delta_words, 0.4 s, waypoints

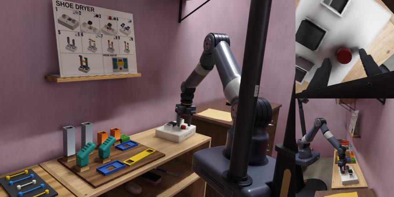R 235 423 1347, -2 100 9, 97 -1 25, 56. Base. Camera 1227, 1 20 98, 100 -5 0

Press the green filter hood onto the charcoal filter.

R left 43 up 32 near 17 tipaway 2 cw 10 tipleft 1 open 26 B500500500
